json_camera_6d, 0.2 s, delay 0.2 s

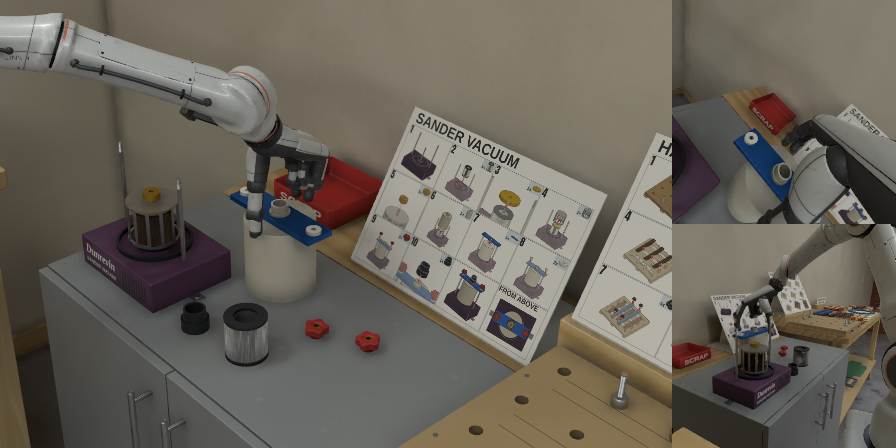R -96 -28 1909, -2 86 51, 51 -43 74, 125, tips 21 -5 177, 34 141 178, 9 141 178, -14 60 80, -31 60 72. Base. Camera 1114, 1 -86 -51
{"arm": {"position": [-0.096, -0.028, 1.909], "rotation": [-0.860, -0.278, 0.427, 0.510, -0.433, 0.744], "gripper": 0.125, "thumb": [0.021, -0.005, 0.177], "index": [0.034, 0.141, 0.178], "middle": [0.009, 0.141, 0.178], "ring": [-0.014, 0.060, 0.080], "little": [-0.031, 0.060, 0.072]}, "base": [0.000, 0.000, 0.000]}

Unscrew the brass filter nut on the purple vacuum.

{"arm": {"position": [-0.122, -0.098, 1.872], "rotation": [-0.788, -0.332, 0.519, 0.616, -0.395, 0.682], "gripper": 0.136, "thumb": [0.021, -0.014, 0.176], "index": [0.034, 0.146, 0.178], "middle": [0.009, 0.147, 0.178], "ring": [-0.014, 0.057, 0.091], "little": [-0.030, 0.056, 0.081]}, "base": [0.000, 0.000, 0.000]}
